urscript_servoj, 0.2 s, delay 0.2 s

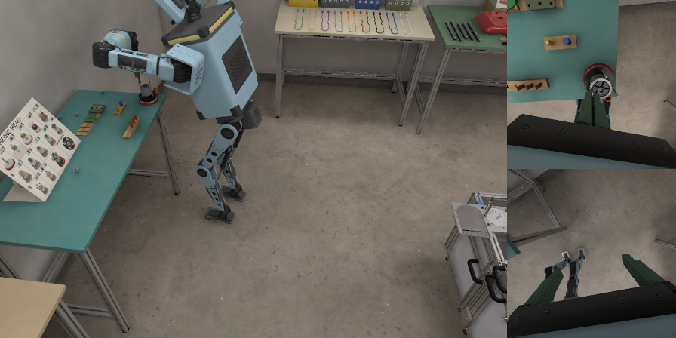R joints -11 117 19 135 98 -64 54, 330 -332 992, -1 1 -100, 0 -100 -1, 110. L joints 122 22 -106 105 -80 77 -105, 432 62 1001, -1 1 -100, -9 -100 -1, 2. Torso joints 467. Base. Camera -827 1626 2107, 25 -67 -70, -94 -34 -2
servoj([-0.1967, 2.0434, 0.3301, 2.3580, 1.7174, -1.1143, 0.9511]) # right
rq_move(0) # right
servoj([2.1370, 0.3873, -1.8451, 1.8385, -1.3955, 1.3512, -1.8333]) # left
rq_move(250) # left
set_torso([0.467])
set_base([0.000, 0.000, 0.0000])

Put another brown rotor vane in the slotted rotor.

servoj([-0.1953, 2.0420, 0.3296, 2.3585, 1.7175, -1.1143, 0.9505]) # right
servoj([2.1074, 0.3026, -1.8327, 1.7556, -1.4052, 1.3474, -1.8615]) # left
rq_move(255) # left
